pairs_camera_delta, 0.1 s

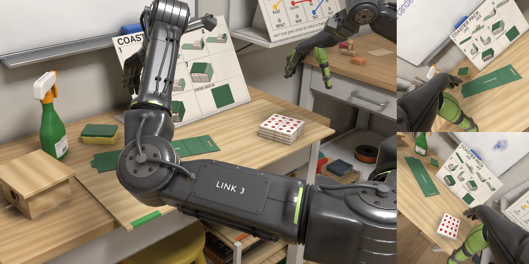R 281 -137 1137, 1 88 47, -73 -31 60, 96, tips 15 -12 123, 21 106 124, 4 106 125, -13 107 122, -28 104 102. L -96 -77 968, 1 89 46, 54 38 -75, 96, tips 15 12 123, 21 -106 124, 4 -106 125, -13 -107 122, -28 -104 102. Base. Camera 615, 0 -88 -47

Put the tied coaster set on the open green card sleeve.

R: position x=-13 y=+20 z=+25 rotation rx=+0.1 ry=-2.2 rz=-1.0 thumb thumb_x=+0 thumb_y=+0 thumb_z=+0 index index_x=+0 index_y=+0 index_z=+0 middle middle_x=+0 middle_y=+0 middle_z=+0 ring ring_x=+0 ring_y=+0 ring_z=+0 little little_x=+0 little_y=+0 little_z=+0 | L: position x=-6 y=+21 z=+43 rotation rx=+0.5 ry=+2.5 rz=+1.6 | base forward=+0 left=+0 turn_left=+0.0
